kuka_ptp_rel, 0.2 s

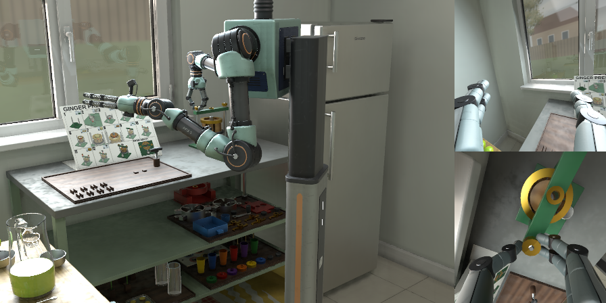R joints 52 35 45 21 -101 159, 582 -560 211, 0 1 -100, -100 5 0, 20, tips 0 -19 145, 12 18 146, -12 19 146. L joints -15 8 132 -4 -23 91, 548 249 373, 100 -2 8, -1 -98 -18, 126, tips 0 75 145, 12 -74 147, -12 -74 147. Torso joints 852. Base. Camera -517 1692 650, 37 -89 -26, -92 -38 -1

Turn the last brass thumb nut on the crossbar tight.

R: PTP_REL {A1 0.14, A2 0.04, A3 -0.19, A4 -0.03, A5 0.02, A6 4.28}
R: GRIP(7.3)
R: SET_thumb({thumb_x 0.0, thumb_y -11.6, thumb_z 4.5})
R: SET_index({index_x 0.0, index_y 9.5, index_z 3.0})
R: SET_middle({middle_x 0.0, middle_y 9.0, middle_z 3.0})
